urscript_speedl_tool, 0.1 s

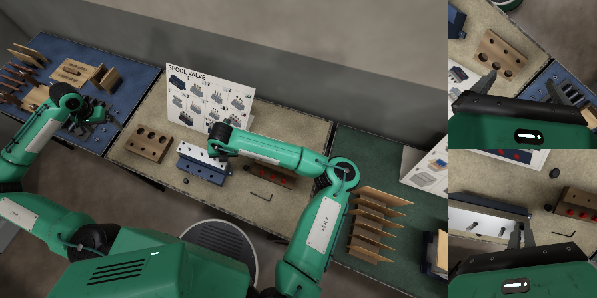R -51 806 303, 0 100 0, 100 0 0, 9. L -531 711 409, 0 100 0, -100 0 -6, 110. Base. Camera 942, -6 92 39, 100 7 0

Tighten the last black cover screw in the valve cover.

speedl(in_tool([0.000, 0.000, 0.000, 0.00, 0.00, 0.00]), a=5) # right
rq_move(255) # right
speedl(in_tool([0.000, 0.000, 0.000, 0.00, 0.00, 0.00]), a=5) # left
rq_move(1) # left
set_base([0.000, 0.000, 0.00])
